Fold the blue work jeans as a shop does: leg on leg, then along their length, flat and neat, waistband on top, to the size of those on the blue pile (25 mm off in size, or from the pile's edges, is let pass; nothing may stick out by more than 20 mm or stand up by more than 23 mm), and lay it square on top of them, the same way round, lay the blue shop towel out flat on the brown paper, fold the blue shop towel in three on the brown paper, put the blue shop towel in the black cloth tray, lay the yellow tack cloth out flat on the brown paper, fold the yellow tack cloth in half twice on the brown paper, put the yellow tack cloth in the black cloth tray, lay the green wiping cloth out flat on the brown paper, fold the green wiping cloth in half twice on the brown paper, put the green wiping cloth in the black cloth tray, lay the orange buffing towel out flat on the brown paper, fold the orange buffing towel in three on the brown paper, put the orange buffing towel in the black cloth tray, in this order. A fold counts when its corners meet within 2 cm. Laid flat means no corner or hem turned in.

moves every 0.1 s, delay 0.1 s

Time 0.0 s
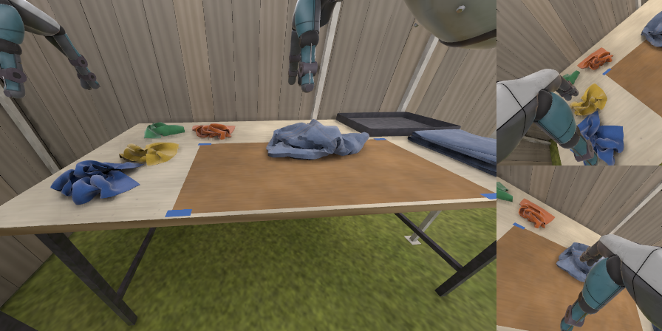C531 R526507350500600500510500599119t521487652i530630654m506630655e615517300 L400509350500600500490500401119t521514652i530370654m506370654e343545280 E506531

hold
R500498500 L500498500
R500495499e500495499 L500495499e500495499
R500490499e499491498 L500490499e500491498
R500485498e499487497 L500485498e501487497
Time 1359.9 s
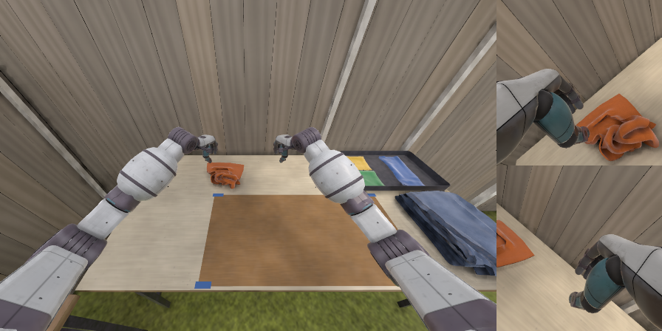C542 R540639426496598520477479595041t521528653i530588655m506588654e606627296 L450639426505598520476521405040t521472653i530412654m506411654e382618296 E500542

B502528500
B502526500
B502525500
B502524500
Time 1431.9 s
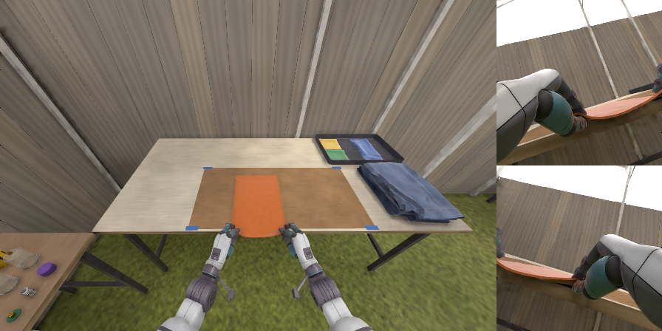C542 R538684343461552576501418557000t521549654i531566656m506566653e590651182 L484683342539553576500582443000t521453653i530435655m506433653e420656184 E500542

R500478510498500500500 L500479510498500500500
R500481513497500500500 L500481513497500500500
R500483516497500500500 L500483516497500500500
R500484516497500500500 L500484516497500500500
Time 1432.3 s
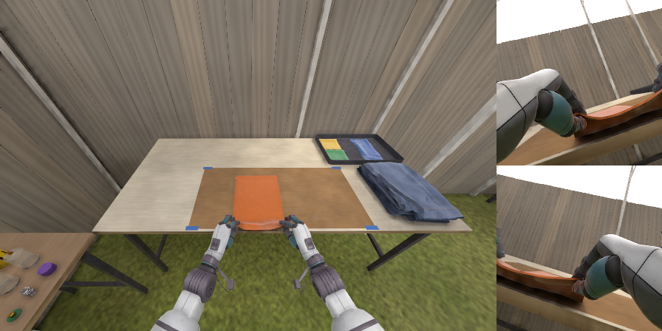C542 R538674347461555574501420560000t521549654i531566656m506566653e593651185 L484674347539555574500580440000t521453653i530435655m506433653e423657186 E500542

R501483516497500500500 L499483516497500500500
R501482516497500500500 L499483516497500500500i500511496
R500483516497500500500 L500483516497500500500
R500484516497500500500 L500483517498499500500
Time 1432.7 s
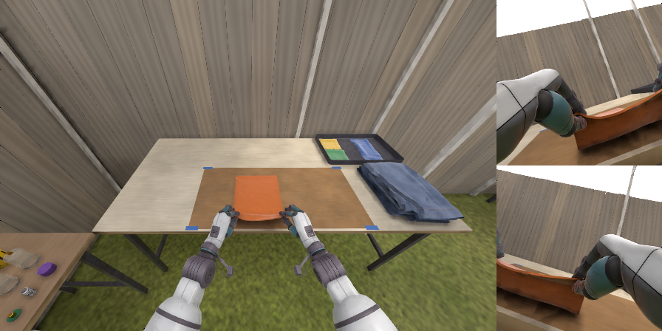C542 R539667354461558571501423564000t521549654i531566656m506566653e597651193 L484667354539559571500577436000t521453653i530435655m506433653e426659192 E500542

R500483516498500500500 L500484516497499500500
R500483516497500500500 L500483515497500500500
R500483516497500500500 L500482515497500500500
R500483517497500500500e511500522 L500483516497500500500
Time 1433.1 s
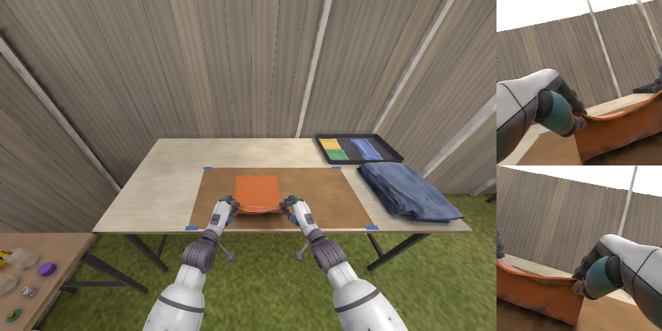C542 R539660361461561568501426567000t521549654i531566656m506566653e601652201 L484660361539562568500574433000t521453653i531435655m506433653e430662199 E500542

R501483517497500499500 L500483517497500500500
R502483516497500500500 L500483517497500500500e512505521
R501487511 L500488512
hold
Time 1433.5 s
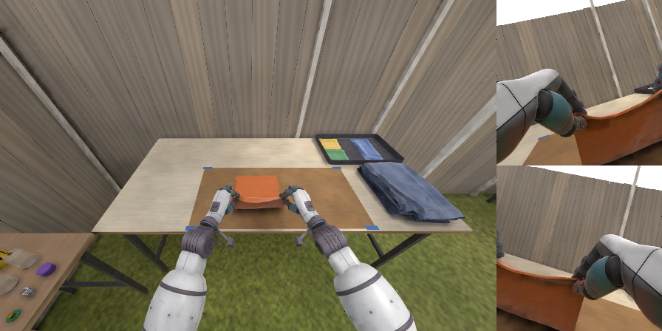C542 R539653368461565565501429570000t521549654i531566656m506566653e606652211 L484652368539565565500571430000t521453653i531435655m506433653e435664207 E500542

hold
L500498499
hold
hold
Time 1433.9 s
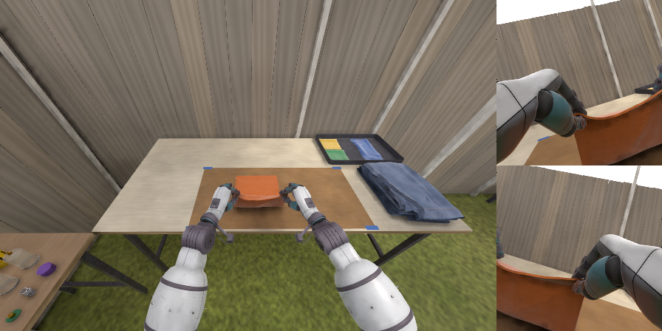C542 R539651369461565565501429571000t521549654i531566656m506566653e606651212 L484651369539565565500571429000t521453653i531435655m506433653e436664209 E500542

hold
hold
hold
hold
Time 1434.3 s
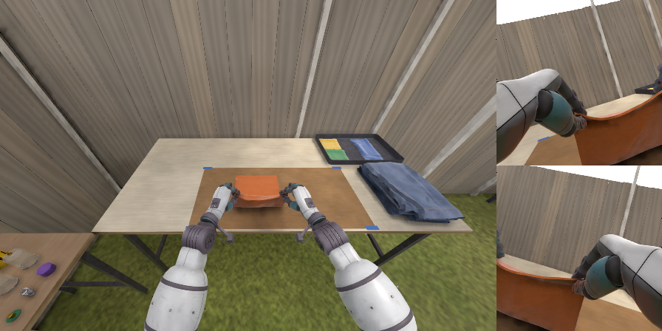C542 R539651369461565565501429571000t521549654i531566656m506566653e606651212 L484651369539565565500571429000t521453653i531435655m506433653e436664209 E500542

hold
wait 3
R500493509498500499500 L500494508499500500500
R500487517497500499500 L500487516497500500500e500503524
R500484522497500500500 L500485521496500500500e493503530
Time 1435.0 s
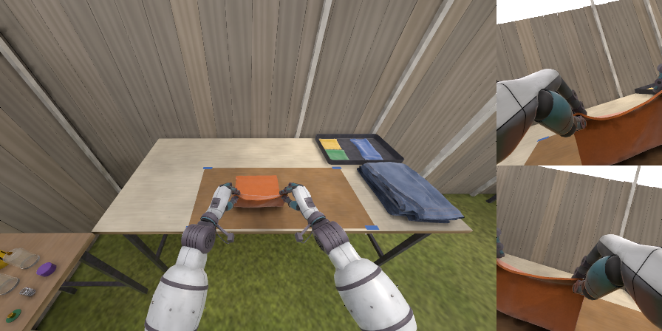C542 R539650371461566565500430571000t521549654i531566656m506566653e607651215 L484650370539565565500570429000t521453653i531435655m506433653e436665211 E500542

R501487521497500500500 L500487521496500500500e487501531
R500484519497500500500 L500484520497500500500e485500532
R500483518497500500500 L500483518497500500500e483498533
R500485518496500500500 L500486518497500500500e481497533
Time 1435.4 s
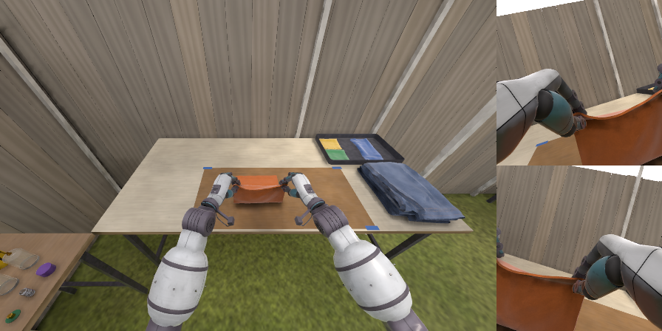C542 R539644379461568562500433574000t521549654i531566656m506566653e610650226 L485643379539569561501567425000t521453653i531435655m506433653e432665224 E500542

R500484519497500500500 L500484520497500500500e480495534
R500486520497500500500 L499485520497500500500e481494535
R501486520497500500500 L499484520497500500500
R501486519497500500500 L500486519497500500500
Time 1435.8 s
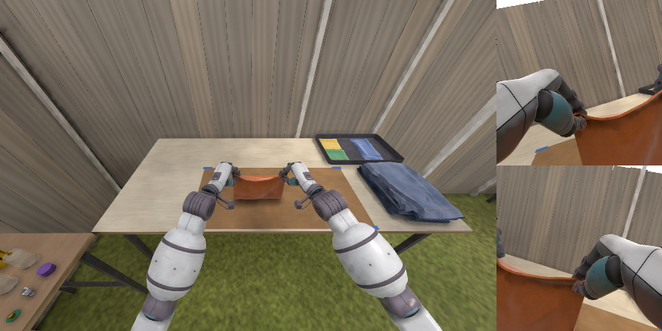C542 R539637388461571558501437578000t521549654i531566656m506566653e612648239 L484636387539571558501563422000t521453653i531435655m506433653e424663239 E500542

R501483519497500500500e506490528 L501484520497500500500
R501485520 L501486520497501500500e488490532
R501488521498500500500 L500488521e479488532
R500491521 L498492522499500500500
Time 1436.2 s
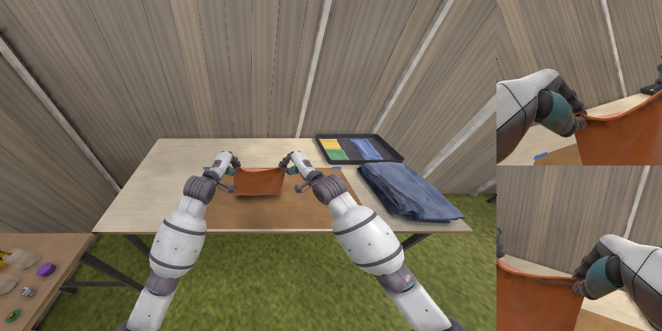C542 R539631396461574555500440580000t521549654i531566656m506566653e614644251 L485630396539574555500559420000t521453653i531435655m506433653e422660253 E500542

R500492522 L499493523e497492524
R501492522 L500492523
R501494523 L500493522
R500502522 L500501521
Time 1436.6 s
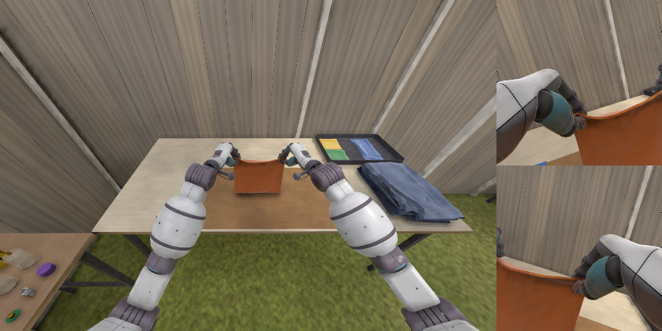C542 R540627406461575554500442581000t521549654i531566656m506566653e614641261 L485627406539575554500558419000t521453653i531435655m506433653e419656264 E500542

R500508521 L499508521
R500512520 L499512520
R500512520 L500512520
R500512520 L500513520
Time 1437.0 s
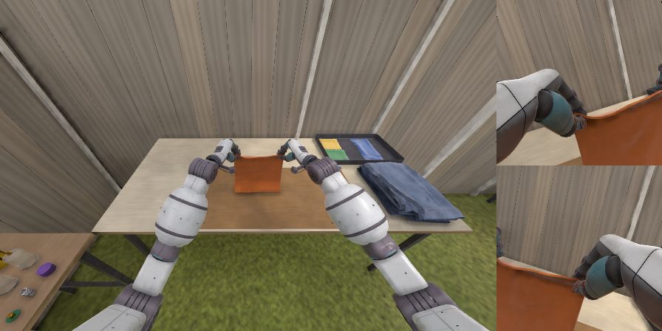C542 R540630415461575554500442581000t521549654i531566656m506566653e612640268 L485630415539575554500558419000t521453653i531435655m506433653e420654271 E500542

R500513520 L500514519
R500515519 L501516518
R501516518 L501516517
R500517517 L500516517
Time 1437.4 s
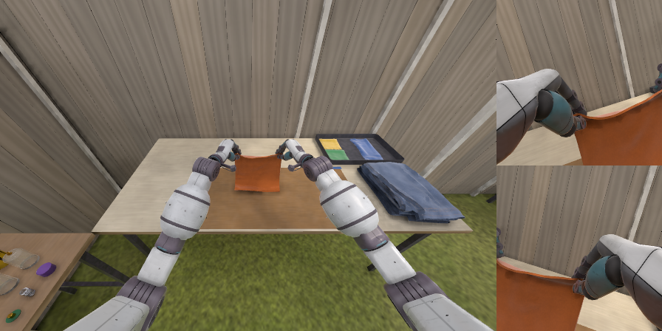C542 R540636424461575554500442581000t521549654i531566656m506566653e609639273 L485636424539575554500558419000t521453653i531435655m506433653e421652275 E500542

R500517517 L500517516
R500516518 L499516517
R500515516 L499515516
R500509510 L499510509
